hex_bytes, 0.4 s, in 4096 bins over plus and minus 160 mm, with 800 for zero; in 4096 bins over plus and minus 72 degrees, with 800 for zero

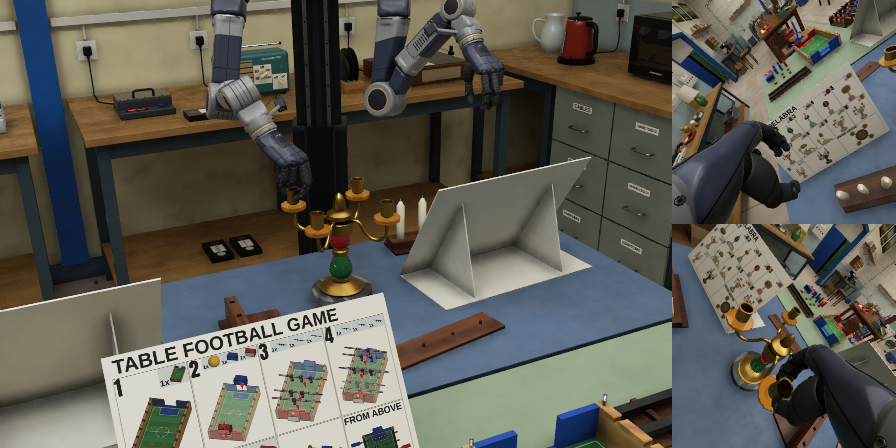R -111 575 1547, -1 100 -2, 84 0 -54, 20, tips 15 29 124, 23 65 125, 6 64 125, -9 40 58, -21 40 53. L 331 443 1783, 0 100 0, -46 0 89, 44, tips 15 -17 124, 24 -76 125, 6 -76 125, -10 -40 66, -22 -39 60. Base. Camera 811, -1 39 92, 100 3 0

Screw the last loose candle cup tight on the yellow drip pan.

7FA7FE8008147FFCD6F138008008008008008008008008007F780F7F07FB80D7F77FD7FD8028008008008B3800800800800800800800800800800800800800800800800800800
